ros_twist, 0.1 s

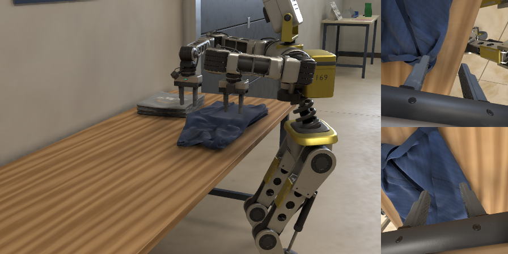R 430 -134 960, 0 0 -100, 88 -48 0, 50. L 250 -33 952, 0 0 -100, -89 46 0, 50. Base. Camera 499 1877 1457, -4 -96 -29, -100 4 -1

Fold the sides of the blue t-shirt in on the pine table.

right_twist: {linear: {x: -0.043, y: 0.011, z: -0.098}, angular: {x: 0.00, y: 0.00, z: -0.16}}
right_gripper: {position: 0.050}
left_twist: {linear: {x: -0.013, y: 0.064, z: -0.008}, angular: {x: 0.00, y: 0.00, z: 0.00}}
left_gripper: {position: 0.050}
cmd_vel: {linear: {x: 0.000, y: 0.000}, angular: {z: 0.00}}
